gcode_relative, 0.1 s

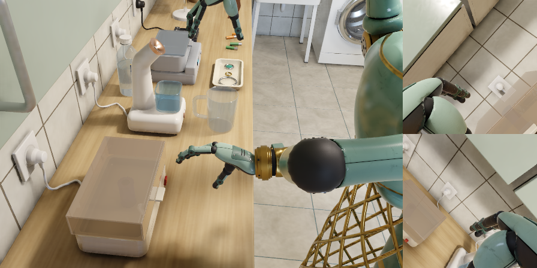R 445 -91 1240, 0 0 -100, 100 0 0, 81, tips 13 -10 103, 18 89 104, 3 90 105. L 455 95 1032, 70 0 -71, -71 0 -70, 81, tips 13 10 103, 17 -87 105, 4 -89 105. Camera 407 634 1550, 7 -78 -62, -99 -10 2

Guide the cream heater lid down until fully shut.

T2 G91 G1 X1.5 Y-1.5 Z-0.1
